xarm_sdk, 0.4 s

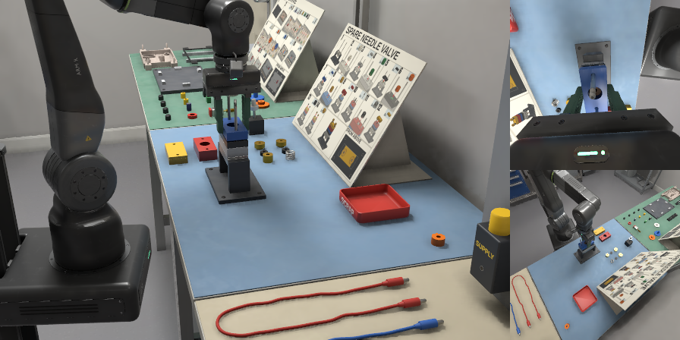R 365 98 138, 0 0 -100, -98 -20 0, 44. Base. Camera 363 -1150 598, 3 91 -41, 100 -4 -1
arm.set_servo_cartesian([365.0, 98.4, 137.5, 180.0, -0.1, -78.5])
arm.set_gripper_position(336)
base.move(0.0, 0.0, 0.0)

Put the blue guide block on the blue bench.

arm.set_servo_cartesian([365.4, 99.3, 148.8, 180.0, 0.0, -78.5])
arm.set_gripper_position(291)
base.move(0.0, 0.1, 0.0)
